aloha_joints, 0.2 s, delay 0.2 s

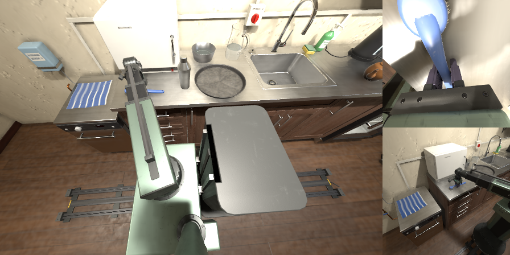R joints 73 85 85 0 -90 -71, 222 -543 926, 0 0 -100, -3 -100 0, 20. Torso joints 639. Base. Camera -49 102 1504, -3 -52 -85, -100 7 0
[1.266, 0.085, 0.085, 0.004, -1.572, -1.237, 0.21, 0.639, 0.000, 0.000, 0.000]

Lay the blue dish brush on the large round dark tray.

[1.266, 0.085, 0.085, 0.004, -1.572, -1.237, 0.00, 0.649, 0.000, 0.000, 0.000]
